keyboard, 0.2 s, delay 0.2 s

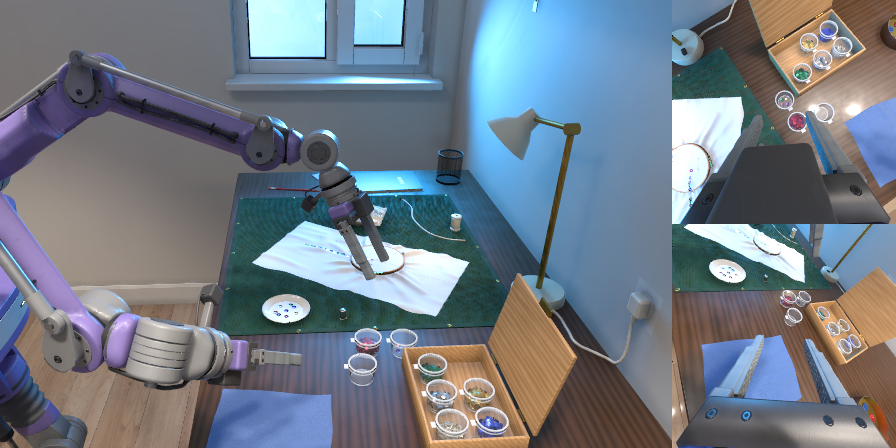R -83 607 715, 53 58 62, 85 -33 -42, 59. L 85 568 943, 45 87 -21, -42 -1 -91, 63. Camera 753, 1 46 89, 100 -2 0

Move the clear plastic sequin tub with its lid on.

R> d9 f21 s7 i7 e4 j3 x3 L> d9 f26 s4
